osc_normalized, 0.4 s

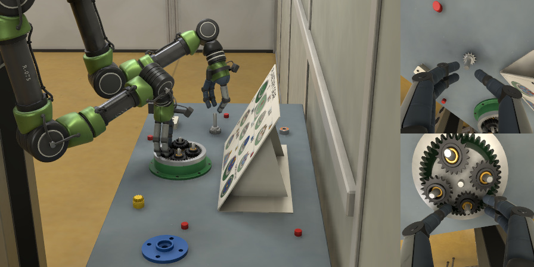R 349 130 65, 0 0 -100, -3 -100 0, 56, tips 0 -36 145, 12 35 146, -12 38 146. L 459 390 98, -9 9 -99, 70 -70 -12, 26, tips 0 22 146, 12 -21 147, -12 -21 147. Base. Camera 748 -1570 852, -16 91 -39, 99 16 -2

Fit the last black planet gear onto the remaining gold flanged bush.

[-0.003, -0.005, 0.086, 0.000, 0.000, 0.000, 0.10, 0.000, 0.000, 0.000, 0.000, 0.000, 0.000, 0.000, -0.004, 0.008, 0.000, 0.000, 0.000, 0.000, 0.000, 0.000, 0.59, 0.000, 0.000, 0.000, 0.000, 0.000, 0.000, 0.000, 0.000, 0.000, 0.000, 0.000, 0.000]
